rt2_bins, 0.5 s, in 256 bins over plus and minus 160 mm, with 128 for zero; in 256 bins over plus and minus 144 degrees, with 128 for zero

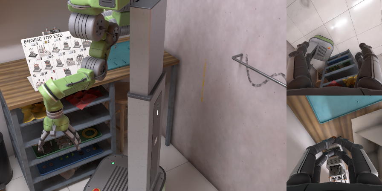R 513 -507 996, 14 10 -98, -54 84 1, 1, tips 19 -8 147, 18 9 147, -18 5 145, -18 -6 145. L 96 468 924, 0 0 -100, 93 37 0, 126, tips 18 74 147, 18 -74 147, -18 -74 147, -18 74 147. Base. Camera -506 1272 1782, 26 -80 -54, -95 -32 2

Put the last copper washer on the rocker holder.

0 174 196 157 128 126 136 255 128 128 128 128 128 128 128 128 128 128 128 128 128 129 128 128 128 128 0 128 128 128 128 128 128 128 128 128 128 128 128 128 128 128
